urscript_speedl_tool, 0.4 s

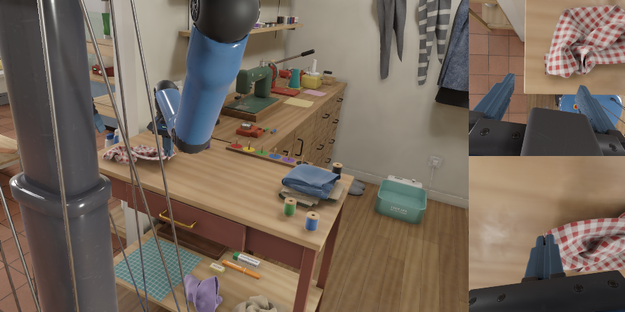R -198 526 1152, 1 100 9, -98 0 21, 2. L -478 461 1200, 24 91 33, 81 -1 -59, 94. Base. Camera 1419, 3 42 91, 100 -7 0

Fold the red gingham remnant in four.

speedl(in_tool([0.039, -0.154, -0.057, 0.01, -0.13, 0.10]), a=5) # right
rq_move(255) # right
speedl(in_tool([0.000, 0.000, 0.000, 0.00, 0.00, 0.00]), a=5) # left
rq_move(0) # left
set_base([0.000, 0.000, 0.000])
